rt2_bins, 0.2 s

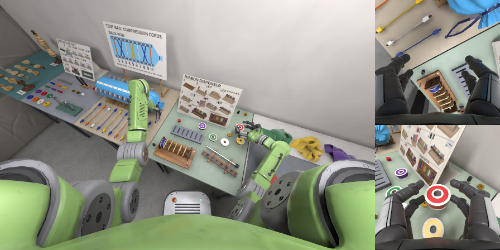R 541 -354 116, 79 43 -43, 50 -87 5, 51, tips 18 -34 147, 18 33 146, -18 34 147, -18 -34 147. L 585 244 169, 7 5 -100, 60 -80 0, 110, tips 18 63 147, 18 -63 147, -18 -62 147, -18 63 147. Base. Head 0 57. Camera 102 0 823, 54 0 -84, 0 -100 0

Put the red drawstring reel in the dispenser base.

0 124 141 131 112 124 147 152 128 128 128 128 128 128 128 128 128 128 128 128 128 128 128 128 128 128 32 128 128 128 128 128 128 128 128 128 128 128 128 128 128 128 128 128
